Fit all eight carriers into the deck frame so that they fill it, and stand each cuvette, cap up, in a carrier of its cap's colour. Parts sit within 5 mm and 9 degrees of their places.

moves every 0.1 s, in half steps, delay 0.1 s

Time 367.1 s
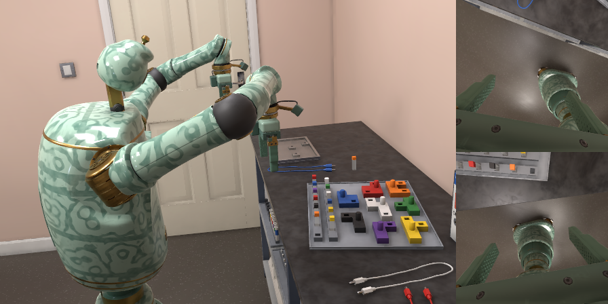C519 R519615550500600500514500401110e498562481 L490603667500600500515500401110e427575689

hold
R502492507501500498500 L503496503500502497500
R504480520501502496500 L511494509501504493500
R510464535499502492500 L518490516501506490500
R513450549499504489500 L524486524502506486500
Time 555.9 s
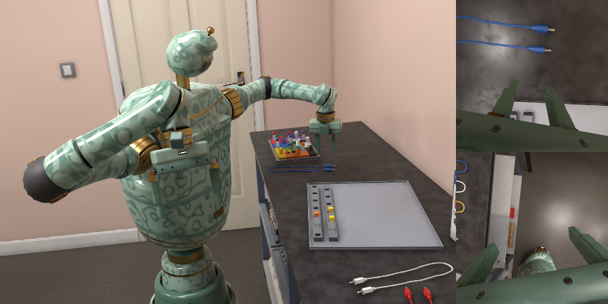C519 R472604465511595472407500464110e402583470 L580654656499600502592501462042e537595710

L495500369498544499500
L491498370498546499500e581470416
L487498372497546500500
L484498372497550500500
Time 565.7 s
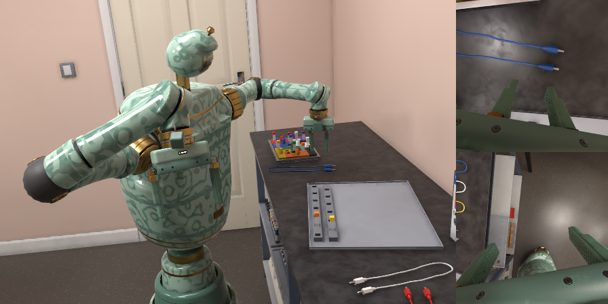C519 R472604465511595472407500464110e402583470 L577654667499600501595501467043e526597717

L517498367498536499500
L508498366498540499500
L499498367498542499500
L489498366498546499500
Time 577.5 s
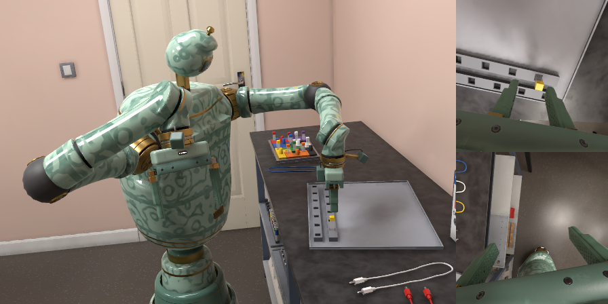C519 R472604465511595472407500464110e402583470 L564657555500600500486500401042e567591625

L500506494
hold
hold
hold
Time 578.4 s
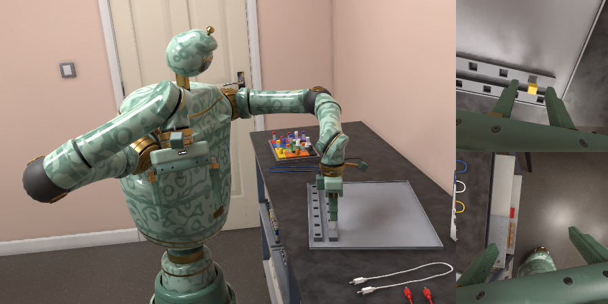C519 R472604465511595472407500464110e402583470 L563663553500600500486500401042e566596624

L500514500500500500460
L499502502500500500460
L499500502500500500463
hold
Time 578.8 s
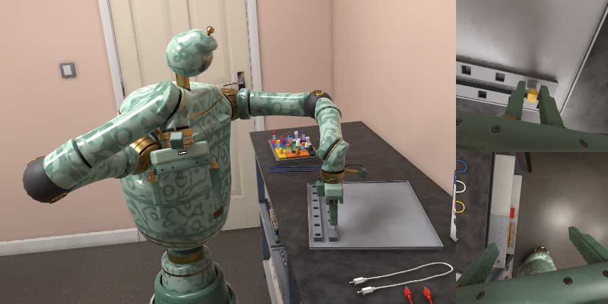C519 R472604465511595472407500464110e402583470 L563666553500600500486500401013e566597624

L500496500
L500478500
L500456503
L504430514
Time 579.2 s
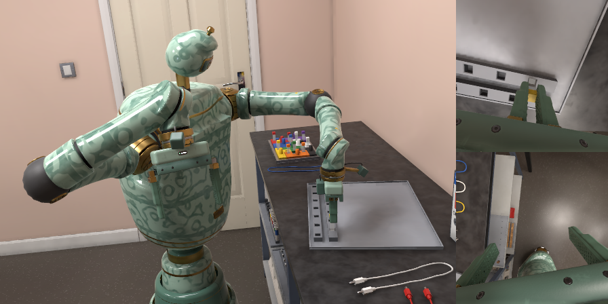C519 R472604465511595472407500464110e402583470 L564661553500600500486500401013e567594625

L509418529
L525432566
L537460604
L544482626502498501500
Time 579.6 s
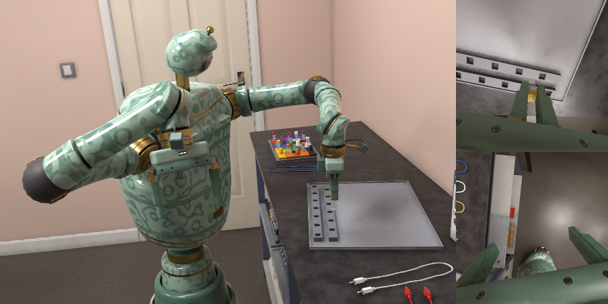C519 R472604465511595472407500464110e402583470 L568648566501600499486499401013e569586638

L545494632
L542500632
L539500632503498500500
L535500634
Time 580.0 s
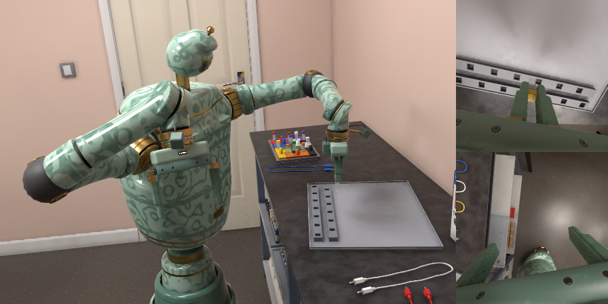C519 R472604465511595472407500464110e402583470 L577648593501600499487499401013e567587665

L529500634502496501500
L524500637502496501500
L518500638
L512500635503496500500
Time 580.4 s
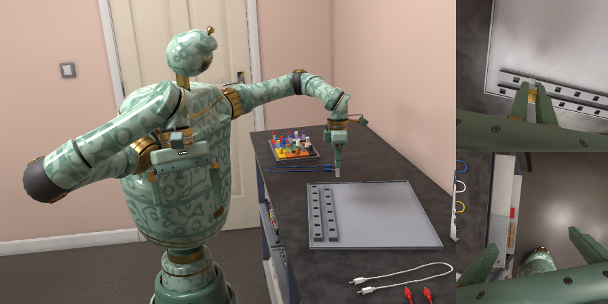C519 R472604465511595472407500464110e402583470 L582648621500600499489499401013e557590689

L507500636
L497500638502496501500
L490500637502496501500
L481500637503494500500
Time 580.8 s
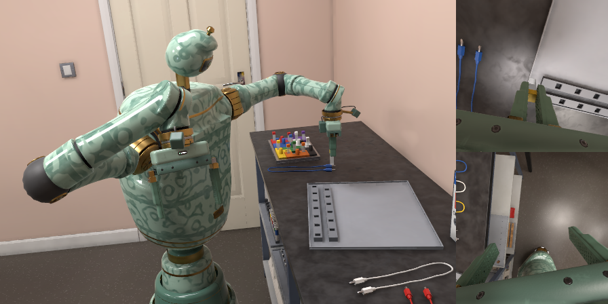C519 R472604465511595472407500464110e402583470 L581648649500600500492500400013e539594708

L477500636503494500500
L468500634503494500500
L463500634e389528549
L455500631503494500500e388532538
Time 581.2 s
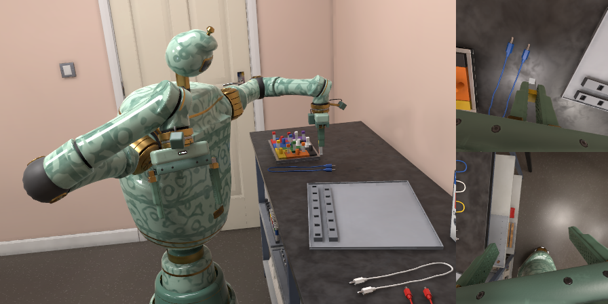C519 R472604465511595472407500464110e402583470 L575648677500600500496500400013e517599720

L451500630502494501500e393530526
L448500630502494501500e395524517
L445500627503494500500e399522510
L443500620503492500500e411520502
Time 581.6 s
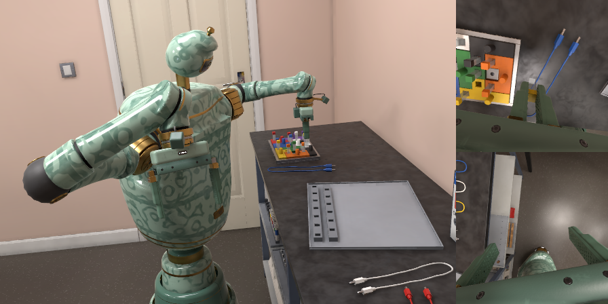C519 R472604465511595472407500464110e402583470 L564648703500600500500500400013e496605724

L446500614e423522497
L450504600502494501500e441522494
L459506584
L471514557503496500500
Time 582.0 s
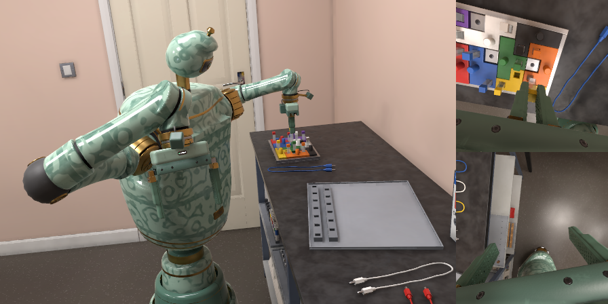C519 R472604465511595472407500464110e402583470 L553648724500600501504501400013e483609723

L482520532
L493516515
L498508506
hold
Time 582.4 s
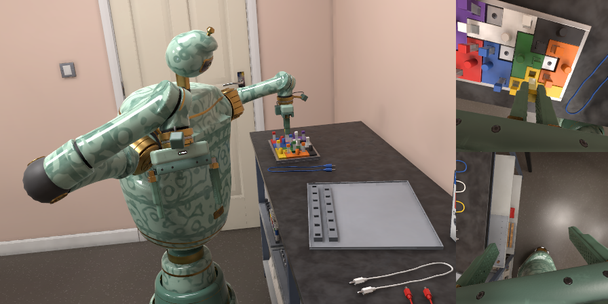C519 R472604465511595472407500464110e402583470 L551652728500600501505501400013e480612722

hold
L500500500
hold
L500502500
L498508499
L497520497
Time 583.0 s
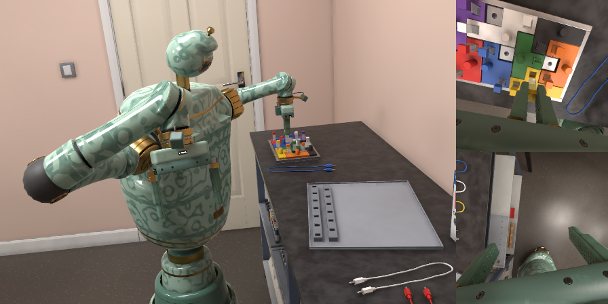C519 R472604465511595472407500464110e402583470 L551652728500600501505501400013e480612722

L497532497e498526493
L498540499e501536490
L500544500e499538489
L502544501e496534489
